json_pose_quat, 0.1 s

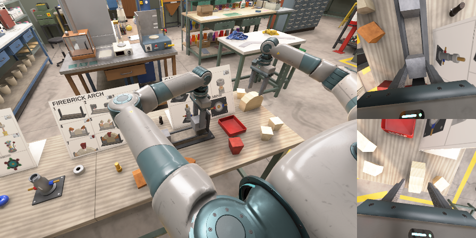R 651 -447 133, 0 0 -100, 100 0 0, 78. L 585 -15 102, 0 0 -100, 100 -4 0, 56. Base. Camera 51 313 693, 68 -28 -68, -41 -91 -4
{"right": {"position": [0.651, -0.447, 0.133], "rotation": [0.003, -0.708, -0.706, 0.001], "gripper": 0.078}, "left": {"position": [0.585, -0.015, 0.102], "rotation": [0.002, -0.723, -0.691, 0.000], "gripper": 0.056}, "base": [0.000, 0.000, 0.000]}

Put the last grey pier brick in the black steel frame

{"right": {"position": [0.650, -0.447, 0.134], "rotation": [0.002, -0.708, -0.706, 0.001]}, "left": {"position": [0.586, -0.018, 0.089], "rotation": [0.001, -0.731, -0.682, 0.000], "gripper": 0.046}}
